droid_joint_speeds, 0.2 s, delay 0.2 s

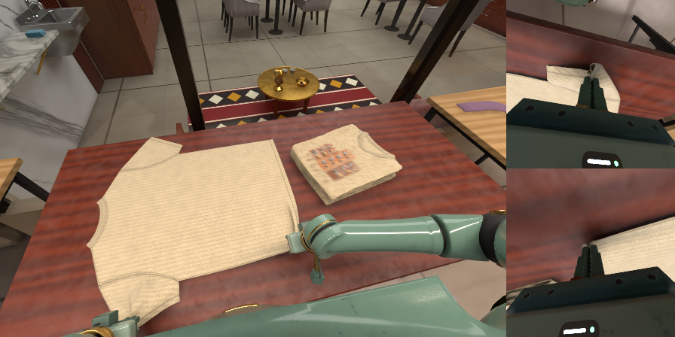R joints 33 48 -84 118 44 -86 103, 300 -190 36, 28 0 -96, -4 100 -1, 3. L joints -45 24 -7 136 25 -80 49, 179 269 61, 32 1 -95, -4 100 0, 3. Torso joints 445. Base. Head -10 52. Camera 108 -13 675, 61 -11 -79, -17 -98 0

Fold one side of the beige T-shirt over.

[0.14, 0.00, 0.07, 0.03, 0.37, -0.16, -0.05, 0.98, 0.29, -0.05, 0.12, 0.22, 0.47, -0.68, 0.16, 0.98, 0.000, 0.000, 0.000, 0.00, 0.00, 0.00]
